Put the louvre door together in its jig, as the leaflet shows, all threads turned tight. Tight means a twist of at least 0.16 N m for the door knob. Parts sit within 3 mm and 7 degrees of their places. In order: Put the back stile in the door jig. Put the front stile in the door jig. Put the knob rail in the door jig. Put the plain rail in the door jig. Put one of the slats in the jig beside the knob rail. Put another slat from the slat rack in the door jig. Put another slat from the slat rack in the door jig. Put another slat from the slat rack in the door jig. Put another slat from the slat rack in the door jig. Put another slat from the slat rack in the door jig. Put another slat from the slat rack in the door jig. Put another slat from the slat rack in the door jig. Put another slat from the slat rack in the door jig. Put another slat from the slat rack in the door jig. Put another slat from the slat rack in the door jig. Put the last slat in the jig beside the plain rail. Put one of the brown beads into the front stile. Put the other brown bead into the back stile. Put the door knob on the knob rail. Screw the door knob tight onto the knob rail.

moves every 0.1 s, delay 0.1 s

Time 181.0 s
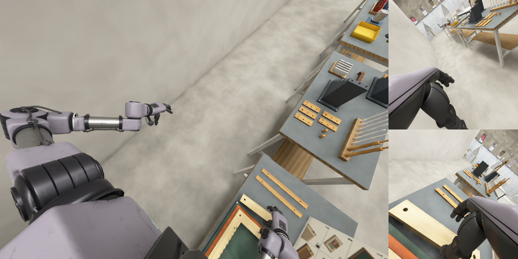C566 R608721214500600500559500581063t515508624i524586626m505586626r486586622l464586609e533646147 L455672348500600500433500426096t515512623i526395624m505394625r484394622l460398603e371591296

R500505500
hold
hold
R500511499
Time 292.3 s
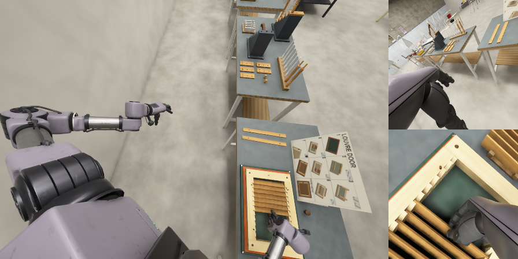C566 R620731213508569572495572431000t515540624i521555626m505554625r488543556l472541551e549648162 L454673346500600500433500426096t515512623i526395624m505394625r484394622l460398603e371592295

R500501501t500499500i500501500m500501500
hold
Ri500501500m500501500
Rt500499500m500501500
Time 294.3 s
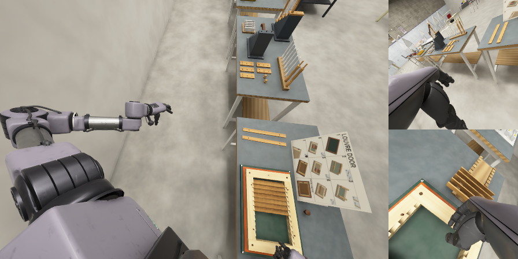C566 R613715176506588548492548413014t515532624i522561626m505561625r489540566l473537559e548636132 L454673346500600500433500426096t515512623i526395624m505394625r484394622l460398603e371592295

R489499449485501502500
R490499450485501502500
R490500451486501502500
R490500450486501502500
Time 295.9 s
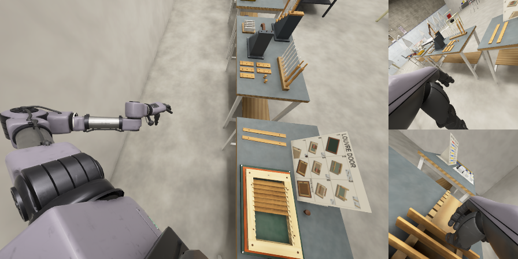C566 R602726117499600493488493401015t515532624i522561626m505561625r489540566l473537559e542632124 L454673346500600500433500426096t515512623i526395624m505394625r484394622l460398603e370592295

R500515500
R500516501
R501512500
R500507500
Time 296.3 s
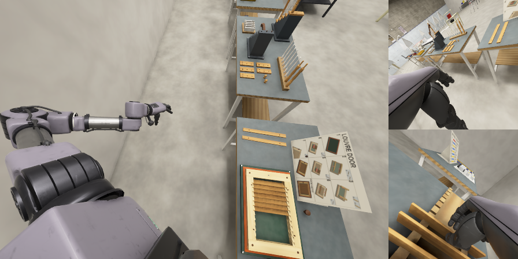C566 R602732117499600493487493401015t515532624i522561626m505561625r489540566l473537559e542636128 L454673346500600500433500426096t515512623i526395624m505394625r484394622l460398603e371592295

hold
R500500500
Rt500502500i500497499m500499500
Rt500505500i499493499m500495500
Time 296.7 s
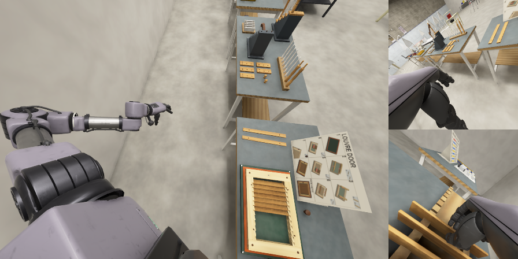C566 R602733118499600493487493401014t515532624i522561626m505561625r489540566l473537559e542637130 L454673346500600500433500426096t515512623i526395624m505394625r484394622l460398603e370592295

Rt500505500
Rt500505500m500495500
Rt500505500i500496500m500495500
Rt500500499i500501500m500495500
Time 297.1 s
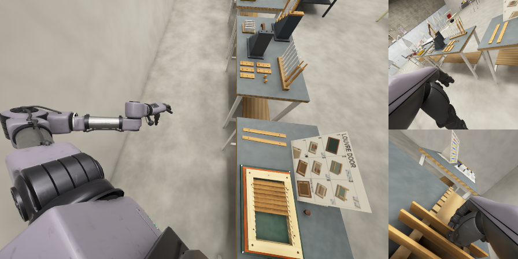C566 R602733118499600493487493401004t515537625i521555625m505556625r489540566l473537559e542637130 L454673346500600500433500426096t515512623i526395624m505394625r484394622l460398603e370592295

Rt500502500i500499500m500499500
Rt502513495i500495498m500495497r500500499l500500499
Rt503525490i499489496m500491494r500500497l500500498
Rt504531484i499485493m500486491l500500497
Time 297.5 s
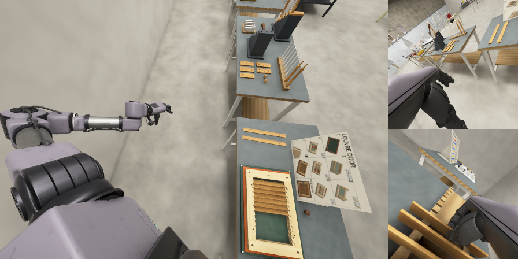C566 R602733117499600493488493401001t515538624i521555625m505555625r489540565l473537559e542637130 L454673346500600500433500426096t515512623i526395624m505394625r484394622l460398603e370592295

R500498500t504529486r500500497
R500487500i499484493r500500497l500500498
R500474500501500500500l500500498
R502463503502500499500r500500497l500500498
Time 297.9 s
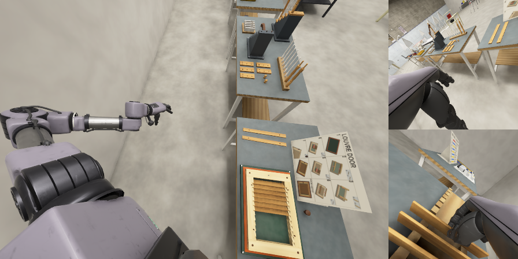C566 R602729118499600493488493401000t515540624i521555625m505554625r489540561l473537556e542636128 L454673347500600500433500426096t515512623i526395624m505394625r484394622l460398603e371592295

R503461509504500500500
R505473526509500500500r500501497l500501498
R509487542514500499500
R510496551518500499500
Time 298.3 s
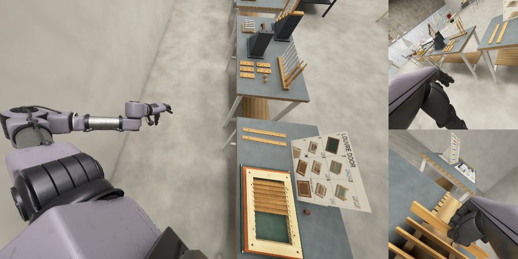C566 R603716126501600503488503401000t515540624i521555625m505554625r488541558l473538553e545624116 L454673346500600500433500426096t515512623i526395624m505394625r484394622l460398603e370592295

R512499552518500499500r500501499l500501498
R512500552518500498500
R511501554519500498500
R511501552519499498500r500501499l500501499
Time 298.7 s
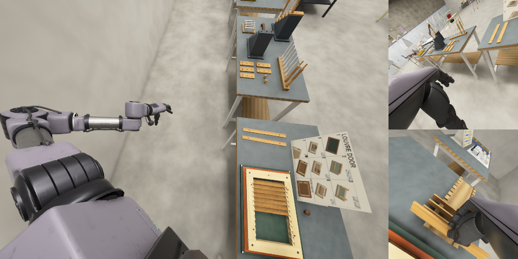C566 R608715149503596529488529405000t515540624i521555625m505554625r488542557l473539551e549625118 L454673346500600500433500426096t515512623i526395624m505394625r484394622l460398603e370592295

R512500552519499498500
R512501553519500498500
R511501552519500498500
R511503551518500498500
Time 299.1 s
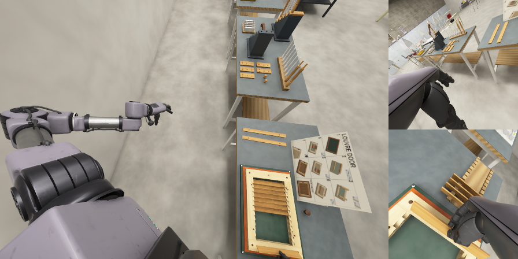C566 R613715173506584554490555417000t515540624i521555625m505554625r488543556l472540551e550629124 L454673346500600500433500426096t515512623i526395624m505394625r484394622l460398603e370592295

R510505546516500498500
R507511534512500499500
R504516519507499499500
R501511508
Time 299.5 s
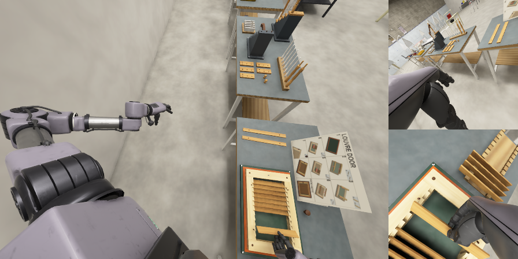C566 R617718191507571570491571430000t515540624i521555625m505554625r488543556l472540551e550636133 L454673346500600500433500426096t515512623i526395624m505394625r484394622l460398603e370592295

R500504502501500500500
hold
hold
R501505507499500498500
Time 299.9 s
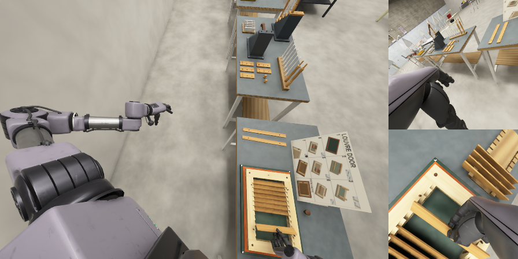C566 R617720192507569572491572431000t515540624i521555625m505554625r488543556l472540551e549638136 L454673346500600500433500426096t515512623i526395624m505394625r484394622l460398603e370592295

R502510513499500497500
R502510514
R502507508
R501505505
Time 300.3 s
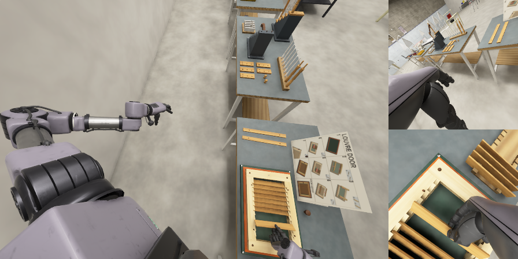C566 R618724197508570571493572431000t515540624i521555625m505554625r488543556l472540551e548642142 L454673346500600500433500426096t515512623i526395624m505394625r484394622l460398603e371592295

R500504505
R502503504
R504502502
R502502502499501499500
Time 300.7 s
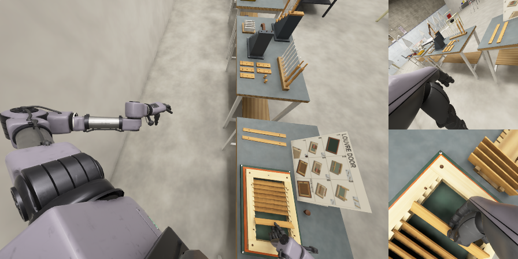C566 R619726199508570571493572431000t515540624i521555625m505554625r488543556l472540551e548643146 L454673346500600500433500426096t515512623i526395624m505394625r484394622l460398603e371592295

R500502503499502498500
R500502504500502498500
R500502503500502498500
R501501502
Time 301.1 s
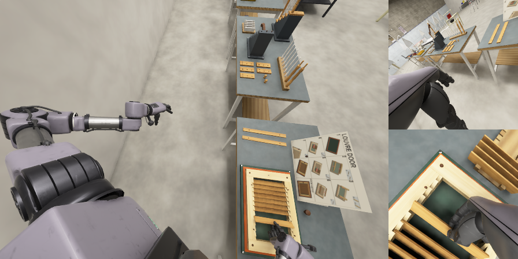C566 R619727200512570570493571430000t514540624i521555625m505554625r488543556l472540551e547644147 L454673346500600500433500426096t515512623i526395624m505394625r484394622l460398603e371592295

hold
hold
R500500501t505528487i499483492m500486493
R500501502
R500503504
